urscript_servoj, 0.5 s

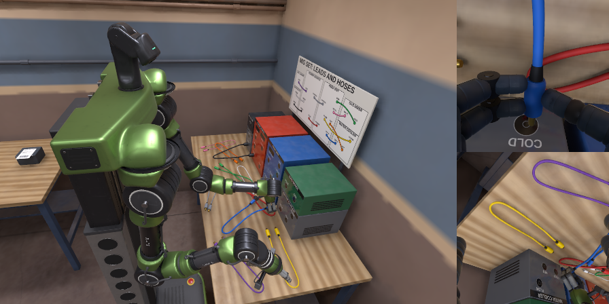R joints 16 -14 138 1 -80 -149, 432 -267 222, 24 30 -93, -78 62 0, 126, tips 0 -75 145, 12 74 147, -12 74 147. L joints -16 20 73 -41 -96 -74, 607 150 62, 16 0 -99, 0 100 0, 11, tips 0 15 128, 12 -13 130, -12 -12 130. Torso joints 677. Base. Camera 156 -703 1061, 19 80 -56, 98 -20 4
servoj([0.2719, -0.2370, 2.4153, 0.0176, -1.3941, -2.5943]) # right
rq_move(0) # right
set_thumb([0.000, -0.075, 0.145]) # right
set_index([0.012, 0.074, 0.147]) # right
set_middle([-0.012, 0.074, 0.147]) # right
servoj([-0.2802, 0.3548, 1.2784, -0.7133, -1.6817, -1.2923]) # left
rq_move(233) # left
set_thumb([0.000, 0.015, 0.128]) # left
set_index([0.012, -0.013, 0.130]) # left
set_middle([-0.012, -0.012, 0.130]) # left
set_torso([0.677])
set_base([0.000, 0.000, 0.0000])

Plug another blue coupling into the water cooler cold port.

set_thumb([0.000, -0.075, 0.146]) # right
servoj([-0.2775, 0.4029, 1.1560, -0.6982, -1.6463, -1.2642]) # left
rq_move(255) # left
set_thumb([0.000, 0.008, 0.124]) # left
set_index([0.012, -0.007, 0.126]) # left
set_middle([-0.012, -0.007, 0.127]) # left
set_base([0.000, 0.000, -0.0002])
